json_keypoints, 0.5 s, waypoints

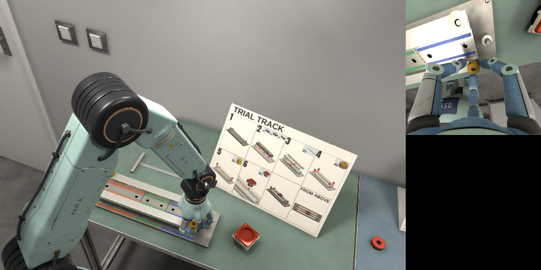R 320 -217 71, 0 0 -100, -71 -70 0, 30, tips 0 -23 147, 19 11 146, -20 11 146. Base. Camera -194 -376 1011, 67 20 -71, 34 -94 6
{"arm": {"points": [320.3, -217.2, 191.0, 337.9, -200.1, 70.9, 302.5, -234.9, 71.0], "thumb": [0.0, -23.5, 147.1], "index": [19.4, 11.3, 146.3], "middle": [-19.7, 11.2, 146.4]}, "base": [0.0, 0.0, 0.000]}

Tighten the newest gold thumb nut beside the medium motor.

{"arm": {"points": [319.8, -217.2, 190.7, 315.9, -197.9, 70.7, 324.5, -237.2, 70.8], "thumb": [0.0, -21.9, 146.0], "index": [19.2, 11.2, 146.3], "middle": [-19.9, 11.2, 146.3]}, "base": [0.4, 0.0, 0.000]}
